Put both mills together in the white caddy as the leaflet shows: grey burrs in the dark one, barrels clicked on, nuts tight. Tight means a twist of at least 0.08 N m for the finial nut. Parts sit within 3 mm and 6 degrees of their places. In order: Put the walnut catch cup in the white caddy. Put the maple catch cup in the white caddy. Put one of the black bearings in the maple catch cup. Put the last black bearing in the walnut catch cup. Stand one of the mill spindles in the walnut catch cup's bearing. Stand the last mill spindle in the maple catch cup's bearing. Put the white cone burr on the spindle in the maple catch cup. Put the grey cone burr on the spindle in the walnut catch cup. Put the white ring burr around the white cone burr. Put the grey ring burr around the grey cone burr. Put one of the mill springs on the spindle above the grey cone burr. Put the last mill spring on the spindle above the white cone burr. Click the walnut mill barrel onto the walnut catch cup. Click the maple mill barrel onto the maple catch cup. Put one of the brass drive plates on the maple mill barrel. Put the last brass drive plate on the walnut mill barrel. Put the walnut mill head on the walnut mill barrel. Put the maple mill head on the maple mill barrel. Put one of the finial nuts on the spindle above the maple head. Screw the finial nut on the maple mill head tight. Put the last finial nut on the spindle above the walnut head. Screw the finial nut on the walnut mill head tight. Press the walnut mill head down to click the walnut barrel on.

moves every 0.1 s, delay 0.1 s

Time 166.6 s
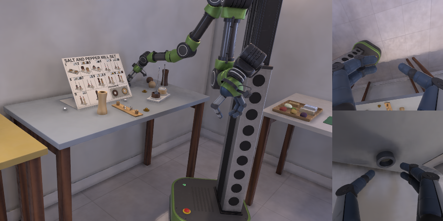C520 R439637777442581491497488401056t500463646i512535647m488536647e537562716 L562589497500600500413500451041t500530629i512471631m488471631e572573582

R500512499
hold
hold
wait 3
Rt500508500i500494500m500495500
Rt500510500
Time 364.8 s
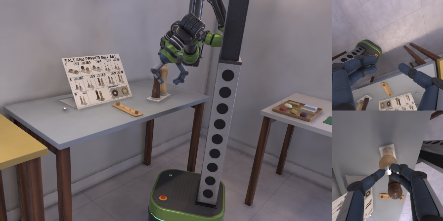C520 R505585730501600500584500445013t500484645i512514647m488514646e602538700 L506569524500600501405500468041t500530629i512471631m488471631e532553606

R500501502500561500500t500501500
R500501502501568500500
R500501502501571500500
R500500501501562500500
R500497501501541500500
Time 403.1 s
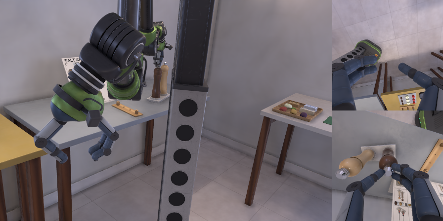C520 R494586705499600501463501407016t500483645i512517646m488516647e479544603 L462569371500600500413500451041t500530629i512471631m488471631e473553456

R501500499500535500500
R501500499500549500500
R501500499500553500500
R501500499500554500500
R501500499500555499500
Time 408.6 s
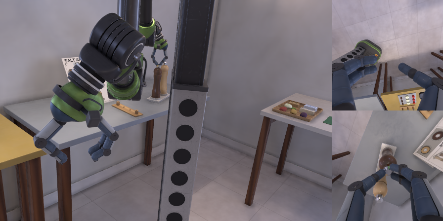C520 R494584704499600501401499514010t500487645i512513646m488513646e476534620 L462569371500600500413500451041t500530629i512471631m488471631e473553456

R501496499499488500500
R500496500499459500500i500498499
R500497499500440500500t500502500m500498500
R500497498500432500500t500501500i500499500
R501498499501430500500
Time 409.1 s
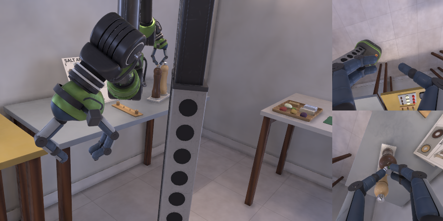C520 R494584705499600499400499499009t500487645i512513646m488514646e475535619 L462569372500600500413500451041t500530629i512471631m488471631e473553456

R501499499501429499500
R501500500502429500500
R500500501502433500500t500499500
R501502501502452500500m500501500
R501505500502477500500
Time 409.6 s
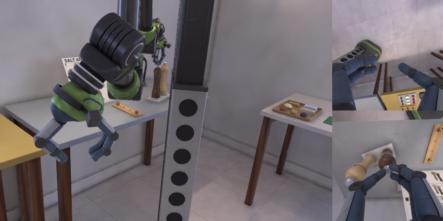C520 R494583704500600499447499415008t500488645i512512646m488512646e478543606 L462569371500600500413500451041t500530629i512471631m488471631e473553456

R501505499501513500500
R500503498500541501500
R500501498500561501500
R500501499500569500500i500501500
R501501500500572499500
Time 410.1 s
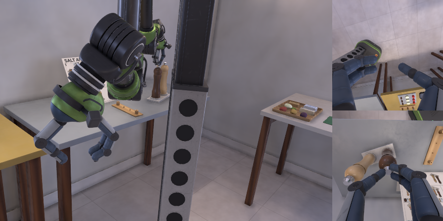C520 R494584704499600500435499424009t500487645i512513646m488513646e477543606 L462569371500600500413500451041t500530629i512471631m488471631e473553456

R501501500500572499500
R501501499499572499500i500500501m500499500
R501501498499569499500t500501500i500499500m500498500
R502498498499550499500m500497500
R502496499499525499500m500498500
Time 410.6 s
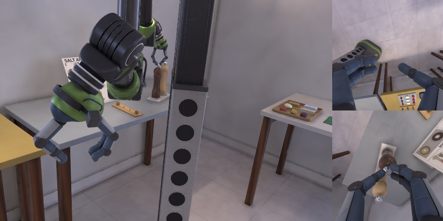C520 R494584704499600501401499513010t500487645i512513646m488513646e476534620 L462569371500600500413500451041t500530629i512471631m488471631e473553456

R501496499499489499500
R500497500500460500500t500501500
R500498499500440500500m500500499
R501498499500432499500
R501498499501430499500
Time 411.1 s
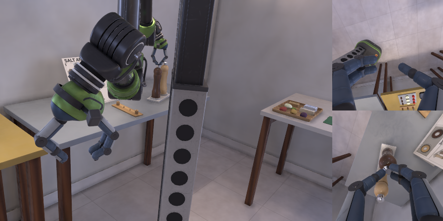C520 R494583704499600500400499499009t500487645i512513646m488513647e475536618 L462569372500600500413500451041t500530629i512471631m488471631e473553456

R501499500501429499500t500499500
R501499500501429500500i500501500
R501499500502433500500t500498501m500501501
R501500499500502500500
R500500499
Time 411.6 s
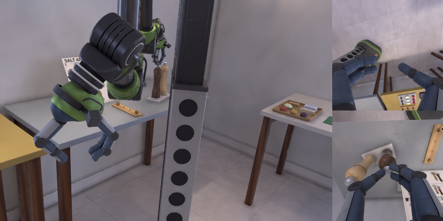C520 R494583704500600498447499415010t500486645i512513646m488513646e478543606 L462569371500600500413500451041t500530629i512471631m488471631e473553456

hold
hold
hold
R500499500501477500500
R500499501501456500500
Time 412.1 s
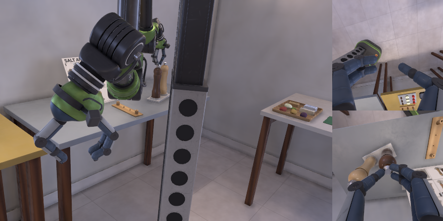C520 R494584704500600498431499428012t500485646i512513646m488514647e477542608 L462569371500600500413500451041t500530629i512471631m488471631e473553456

R501501501502457500500
R501503501502478500500t500500499
R501504500501513500500
R500503499500542500500
R500501499500560500500
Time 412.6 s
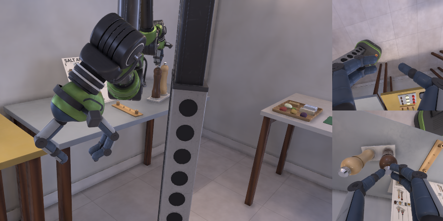C520 R494584705500600500461500408012t500485645i512514646m488514647e478543605 L462569371500600500413500451041t500530629i512471631m488471631e473553456

R501501499501569499500t500500501i500501501
R501501500501571499500
R501500500500572499500
R501500499500572499500
R502500499499569498500
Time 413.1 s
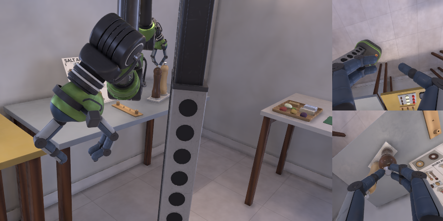C520 R494584704499600500403499475012t500485646i512514647m488514647e476538614 L462569371500600500413500451041t500530629i512471631m488471631e473553456

R502498498499550498500
R501496499499524499500
R501496499499488499500
R500496500500459500500t500501499i500501500
R500497499500440500500i500500499
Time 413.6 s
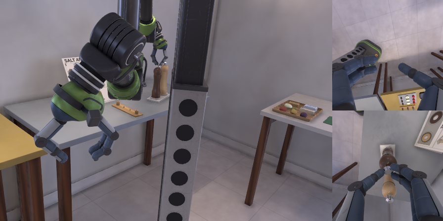C520 R494584705500600500405500531013t500484646i512514647m488514647e476532624 L462569372500600500413500451041t500530629i512471631m488471631e473553456

R500498499500432500500
R501499499501430499500
R501499500501430499500
R501499500501430500500i500500501
R501499500501433500500
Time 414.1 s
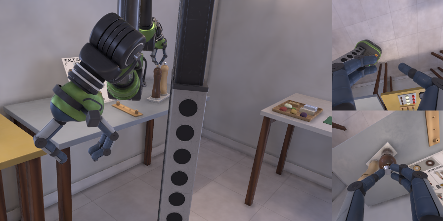C520 R494583705500600499418499443012t500485645i512514646m488514647e476541610 L462569371500600500413500451041t500530629i512471631m488471631e473553456

R501502500502452500500
R501504500502477500500
R501504499501513500500
R500503499500541501500
R500501499500560500500
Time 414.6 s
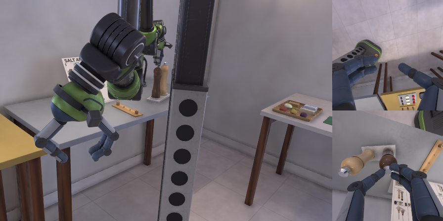C520 R494584705500600500461500408012t500485645i512514647m488514647e478544604 L462569371500600500413500451041t500530629i512471631m488471631e473553456

R501501499500569500500t500500501
R501501499500572499500
R501501499500572499500
R501501499500572499500i500500499
R501500499500569498500
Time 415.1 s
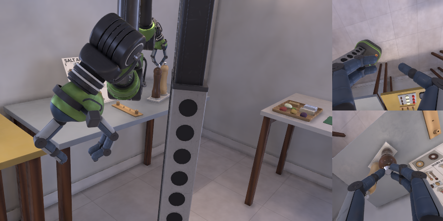C520 R494584704499600500403499475012t500485646i512514647m488514647e476538615 L462569371500600500413500451041t500530629i512471631m488471631e473553456

R501497499499550498500t500499500
R501495499499524499500i500499500
R501496499499488500500
R501496499500459500500
R500498499500440500500t500501500
